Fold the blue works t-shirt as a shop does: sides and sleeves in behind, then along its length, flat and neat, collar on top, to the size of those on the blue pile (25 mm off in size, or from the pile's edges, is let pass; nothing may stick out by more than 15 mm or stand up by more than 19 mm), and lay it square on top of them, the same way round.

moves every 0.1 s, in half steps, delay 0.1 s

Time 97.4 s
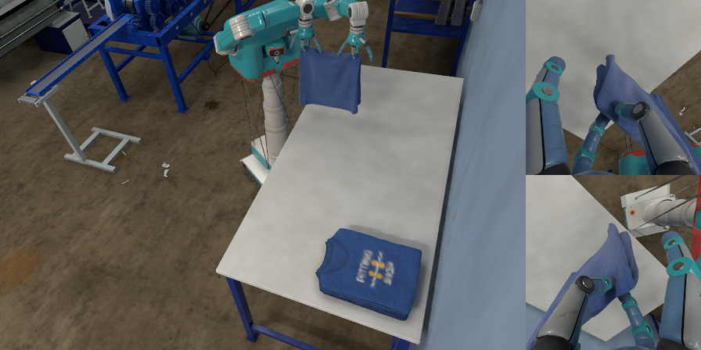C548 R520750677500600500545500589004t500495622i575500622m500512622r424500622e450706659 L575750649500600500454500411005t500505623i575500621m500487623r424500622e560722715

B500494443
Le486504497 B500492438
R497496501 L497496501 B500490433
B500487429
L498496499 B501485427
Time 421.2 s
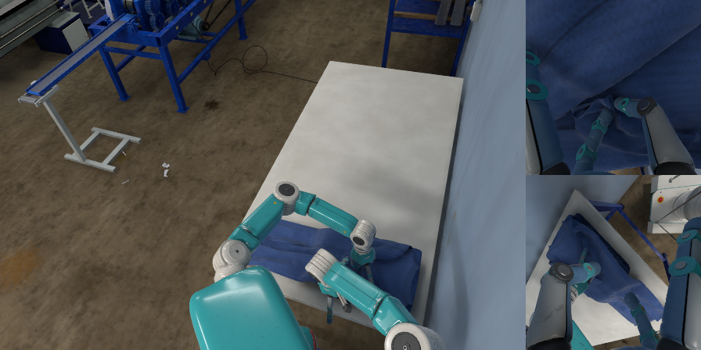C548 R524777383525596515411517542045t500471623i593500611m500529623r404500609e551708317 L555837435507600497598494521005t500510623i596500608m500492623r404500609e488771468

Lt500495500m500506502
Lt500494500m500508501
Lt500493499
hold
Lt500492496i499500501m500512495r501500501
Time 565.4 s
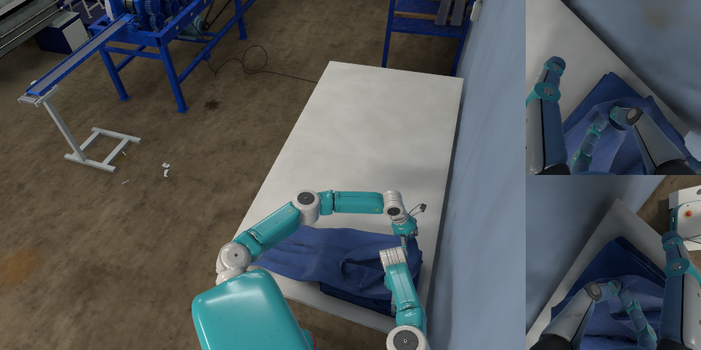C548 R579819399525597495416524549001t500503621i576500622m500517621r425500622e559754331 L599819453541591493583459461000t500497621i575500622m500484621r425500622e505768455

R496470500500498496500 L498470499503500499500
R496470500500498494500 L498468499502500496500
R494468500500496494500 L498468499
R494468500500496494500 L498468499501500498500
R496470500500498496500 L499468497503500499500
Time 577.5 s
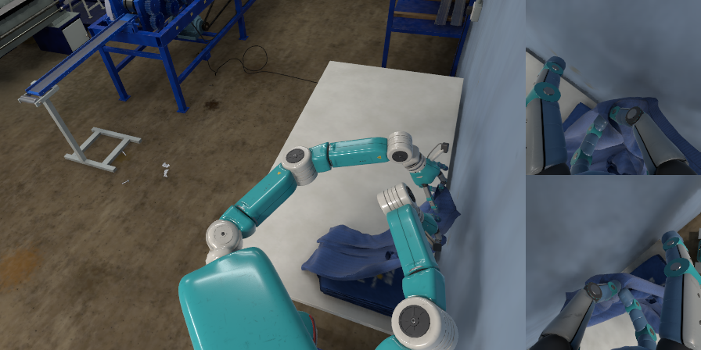C548 R584730390555583493425552541001t500503621i576500622m500518621r425500622e553690321 L606738443565575488566437459000t500498621i575500622m500484621r425500622e502717455

R498486499 L499488497
R499484497 L498490499
R498484499499500497500 L496488498
R498486499 L496488498
hold
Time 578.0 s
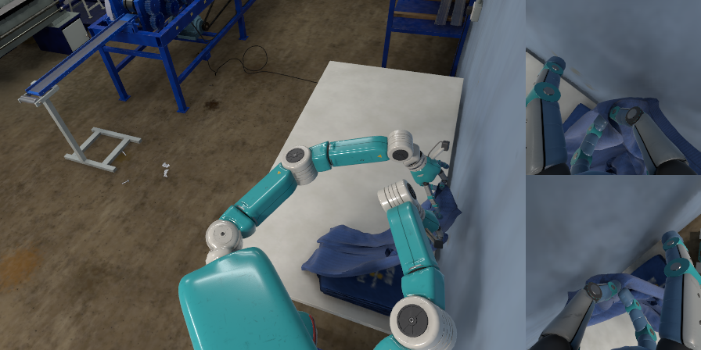C548 R584727390556583493426553541001t500503621i576500622m500518621r425500622e552689322 L606736443565575489566437460000t500498621i575500622m500484621r425500622e502716455

R498494499
L499496497
hold
hold
hold
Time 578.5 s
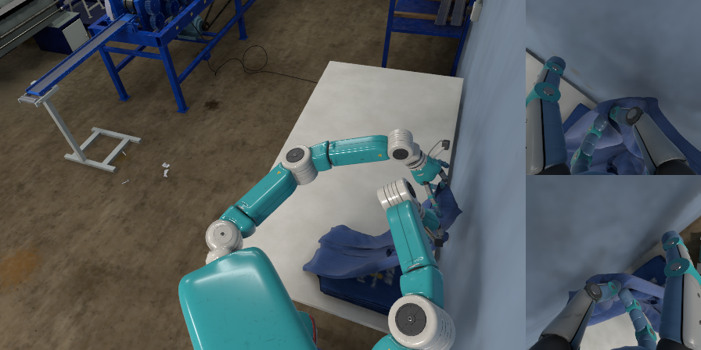C548 R584726390556583493426554541001t500503621i576500622m500518621r425500622e551689322 L606735443565575489566437460000t500498621i575500622m500484621r425500622e502715455

hold
hold
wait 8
R496490498 L498490499
R496478498e502484501 L498478499e501482498
R496466498e504472500 L497466497e501470498
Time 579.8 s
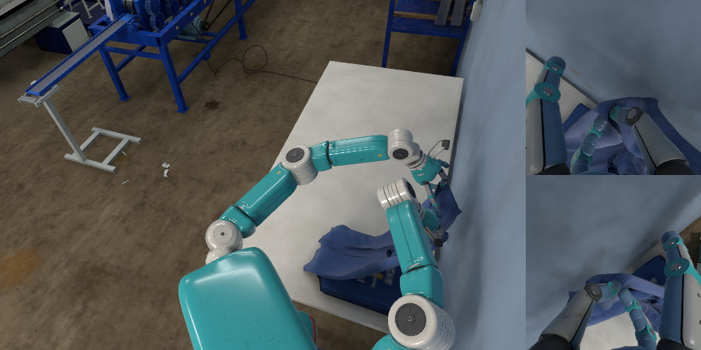C548 R584726390556583493426554541001t500503621i576500622m500518621r425500622e551689322 L606735443565575489566437460000t500498621i575500622m500484621r425500622e502715455

R497466497e504470500 L497464497e500470500
R499478497e502484501 L496480498e502482501
hold
R498498499
hold
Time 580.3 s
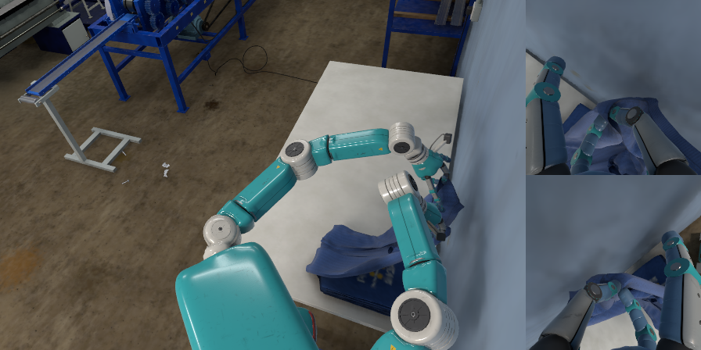C548 R584720390556583493426554541001t500503621i576500622m500518621r425500622e552683322 L606729443565575489566437460000t500498621i575500622m500484621r425500622e502709455

hold
Rt500506497
hold
hold
R498496499t500506496m500491496
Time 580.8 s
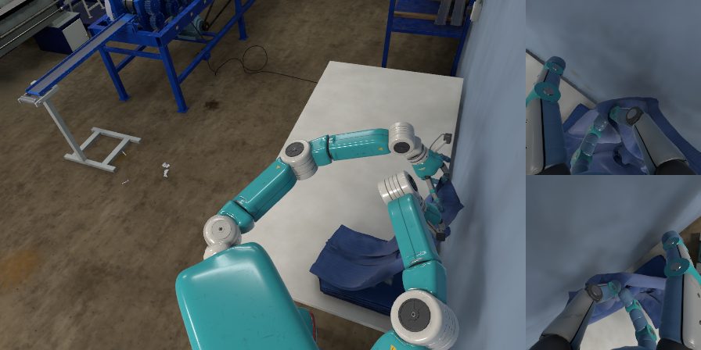C548 R584720390556583493426554541001t500504621i576500622m500518622r425500622e552684322 L606729443565575489566437460000t500498621i575500622m500484621r425500622e502709455

hold
hold
L498496499
hold
hold
hold
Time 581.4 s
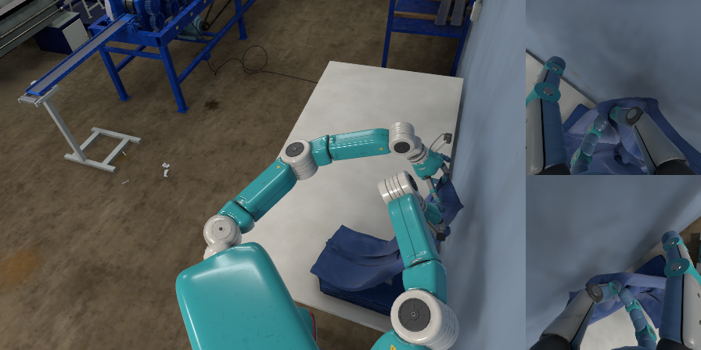C548 R584720390556583493426554541001t500504621i576500622m500518622r425500622e552684322 L606729443565575489566437460000t500498621i575500622m500484621r425500622e502709455

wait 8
R500494504 L500496504
R503492510 L503496510
R503492514 L504496512501500498500
R504492512 L503496514
R503492510 L504496512501502498500
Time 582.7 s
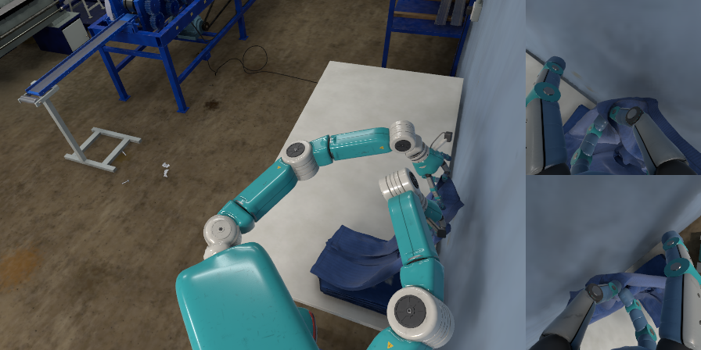C548 R585720392556583493426554541001t500504621i576500622m500518622r425500622e550684324 L607729445566575489566436459000t500498621i575500622m500484621r425500622e503709454

R501494507 L504496512
L504498512501500498500
R497496501 L504496512
L501496507
hold
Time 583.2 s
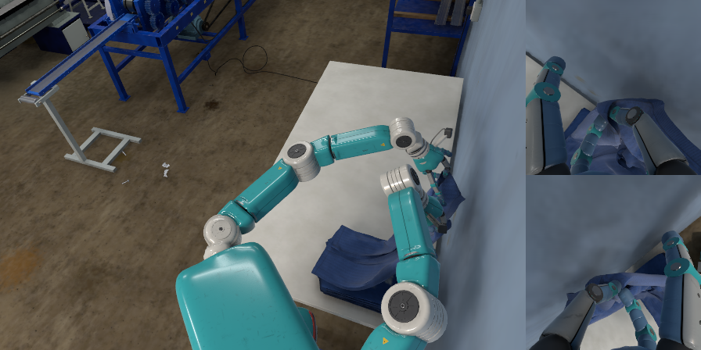C548 R586719394556583493426554541001t500504621i576500622m500518622r425500622e548685327 L609729449567574489565436459000t500498621i575500622m500484621r425500622e504710453

hold
hold
hold
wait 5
Re508512501
Re514522503
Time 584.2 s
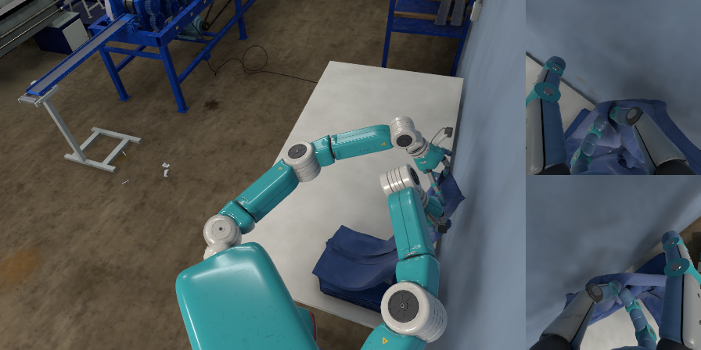C548 R586719394556583493426554541001t500504621i576500622m500518622r425500622e548685327 L609729449567574489565436459000t500498621i575500622m500484621r425500622e504710453

Re516526504
Re513524505
R499496502503500499500 L499496502501500498500
R501496507504500500500 L500496504
R502494512506500500500 L501494507502502496500
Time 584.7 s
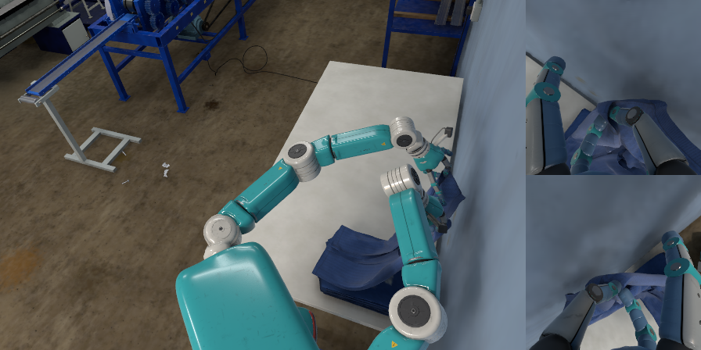C548 R586719395556583493426553541001t500504621i576500622m500518622r425500622e552691327 L609729449567574489564436459000t500498621i575500622m500484621r425500622e504710453

R502494512506500500500 L501494507
R503494510507500499500 L501496509
R503496510507500499500 L501496507500500496500
R503496510508500501500 L501494507
R502494512508498501500 L500496511502500496500
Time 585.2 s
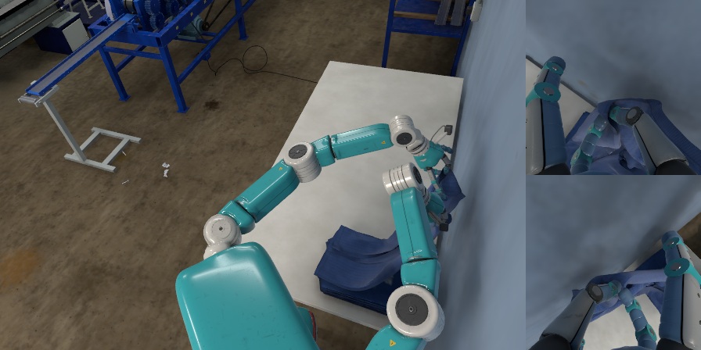C548 R588718398556583498426551544001t500504621i576500622m500518622r425500622e551691328 L610729451569572489562434458000t500498621i575500622m500484621r425500622e504710453

R502494512506498500500 L501496509
R504494510506500500500 L501496509501500498500
R504494512506500500500 L501494507502502496500
R502494512507498499500e502512505 L501494507
R500496506 L500496506501500498500
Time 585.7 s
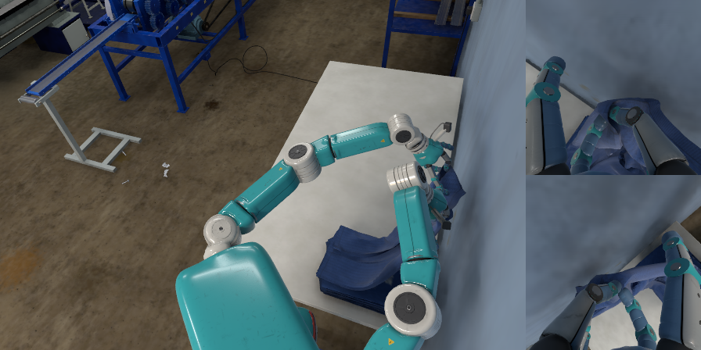C548 R589718401555583504425547547001t500504621i576500622m500518622r425500622e550692330 L611728454570570489560433457000t500498621i575500622m500484621r425500622e504711453

R500498500502500501500
hold
hold
hold
hold
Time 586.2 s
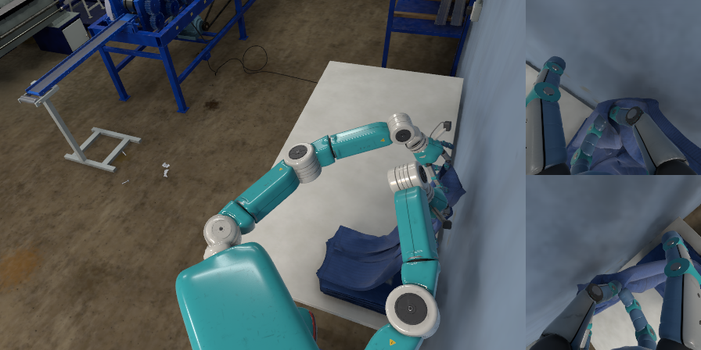C548 R590718402555583506425546548001t500504621i576500622m500518622r425500622e550693330 L611728455571570489560433456000t500498621i575500622m500484621r425500622e504711453

hold
hold
hold
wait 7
R495494496 L498494495
R494492493498500499500 L495492491499500502500
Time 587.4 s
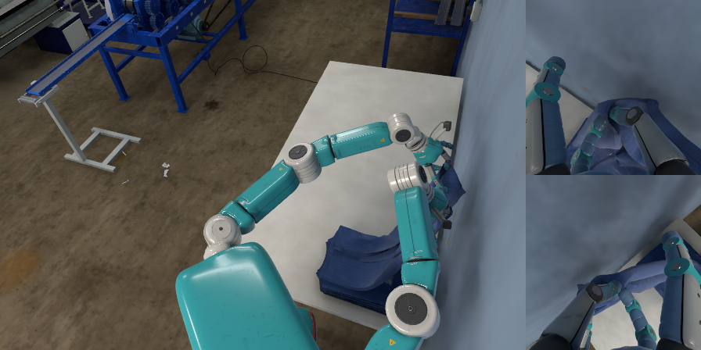C548 R590718402555583506425546548001t500504621i576500622m500518622r425500622e550693330 L611728455571570489560433457000t500498621i575500622m500484621r425500622e504711453

R493492491 L494492489
R493492491498500499500 L496492490
R495494491496500498500 L495492491499498502500
R495492491 L495492491
R493492491498500499500 L495490491499500502500
